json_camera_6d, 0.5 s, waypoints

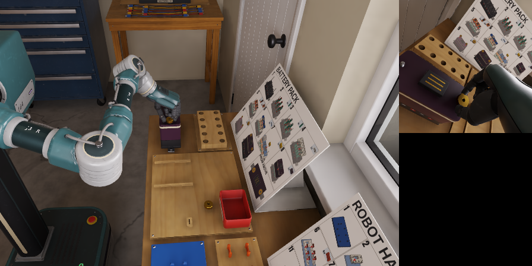R -101 -50 1032, 0 76 65, 100 -6 7, 10, tips 15 29 125, 16 64 125, 6 45 69, -10 41 62, -22 40 56. Camera 758, 2 -76 -65
{"arm": {"position": [-0.101, -0.050, 1.032], "rotation": [-0.094, -0.646, 0.758, 0.996, -0.064, 0.070], "gripper": 0.010, "thumb": [0.015, 0.029, 0.125], "index": [0.016, 0.064, 0.125], "middle": [0.006, 0.045, 0.069], "ring": [-0.010, 0.041, 0.062], "little": [-0.022, 0.040, 0.056]}}

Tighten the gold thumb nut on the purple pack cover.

{"arm": {"position": [-0.102, -0.051, 1.032], "rotation": [-0.094, -0.647, 0.757, 0.996, -0.062, 0.071], "gripper": 0.016, "thumb": [0.007, 0.027, 0.124], "index": [0.024, 0.067, 0.125], "middle": [0.006, 0.045, 0.069], "ring": [-0.010, 0.041, 0.062], "little": [-0.021, 0.040, 0.056]}}
